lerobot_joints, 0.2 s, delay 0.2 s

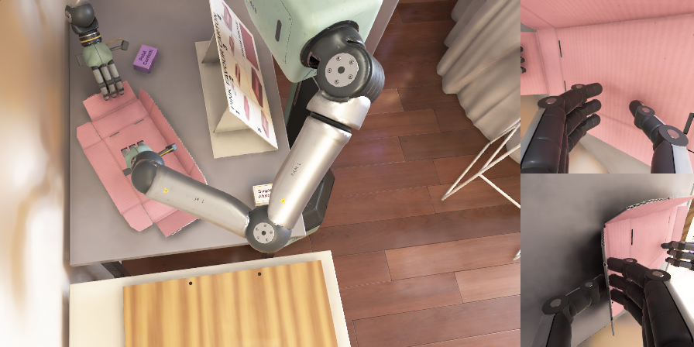R joints 51 61 -78 87 -49 26 18, 486 -237 38, 1 71 -70, -7 70 71, 0, tips 0 -7 142, 23 7 145, 0 8 145, -23 8 145. L joints 52 33 -70 95 -62 -13 49, 498 11 49, 3 -51 -86, -5 86 -51, 36, tips 0 38 149, 23 -15 147, 0 -15 147, -23 -15 146. Torso joints 815. Base. Camera 534 605 1285, -24 -31 -92, -89 45 8
{"right_j1.pos": 51.3, "right_j2.pos": 60.8, "right_j3.pos": -78.2, "right_j4.pos": 87.0, "right_j5.pos": -48.8, "right_j6.pos": 25.9, "right_j7.pos": 18.2, "right_grip.pos": 0, "right_thumb_x.pos": 0.0, "right_thumb_y.pos": -6.9, "right_thumb_z.pos": 141.5, "right_index_x.pos": 23.0, "right_index_y.pos": 7.4, "right_index_z.pos": 144.7, "right_middle_x.pos": 0.0, "right_middle_y.pos": 7.8, "right_middle_z.pos": 144.9, "right_ring_x.pos": -23.0, "right_ring_y.pos": 8.2, "right_ring_z.pos": 144.8, "left_j1.pos": 51.9, "left_j2.pos": 32.8, "left_j3.pos": -70.3, "left_j4.pos": 94.6, "left_j5.pos": -62.5, "left_j6.pos": -13.4, "left_j7.pos": 48.9, "left_grip.pos": 28, "left_thumb_x.pos": 0.0, "left_thumb_y.pos": 38.2, "left_thumb_z.pos": 149.1, "left_index_x.pos": 23.0, "left_index_y.pos": -15.3, "left_index_z.pos": 146.9, "left_middle_x.pos": 0.0, "left_middle_y.pos": -15.3, "left_middle_z.pos": 146.9, "left_ring_x.pos": -23.0, "left_ring_y.pos": -15.1, "left_ring_z.pos": 146.4, "t1.pos": 815.2, "forward.pos": 0.0, "left.pos": 0.0, "turn_left.pos": 0.0}

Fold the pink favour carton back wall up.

{"right_j1.pos": 44.3, "right_j2.pos": 69.5, "right_j3.pos": -77.9, "right_j4.pos": 102.2, "right_j5.pos": -36.4, "right_j6.pos": 17.8, "right_j7.pos": 28.3, "right_grip.pos": 0, "right_thumb_x.pos": 0.0, "right_thumb_y.pos": 15.1, "right_thumb_z.pos": 128.1, "right_index_x.pos": 23.0, "right_index_y.pos": -4.9, "right_index_z.pos": 139.5, "right_middle_x.pos": 0.0, "right_middle_y.pos": -4.6, "right_middle_z.pos": 139.5, "right_ring_x.pos": -23.0, "right_ring_y.pos": -4.3, "right_ring_z.pos": 139.5, "left_j1.pos": 58.6, "left_j2.pos": 29.2, "left_j3.pos": -72.1, "left_j4.pos": 77.9, "left_j5.pos": -67.9, "left_j6.pos": 3.9, "left_j7.pos": 28.3, "left_grip.pos": 22, "left_thumb_x.pos": 0.0, "left_thumb_y.pos": 23.9, "left_thumb_z.pos": 145.0, "left_index_x.pos": 23.0, "left_index_y.pos": -20.9, "left_index_z.pos": 146.9, "left_middle_x.pos": 0.0, "left_middle_y.pos": -20.9, "left_middle_z.pos": 146.9, "left_ring_x.pos": -23.0, "left_ring_y.pos": -20.7, "left_ring_z.pos": 146.4, "t1.pos": 814.5, "forward.pos": -0.2, "left.pos": 0.0, "turn_left.pos": 0.0}
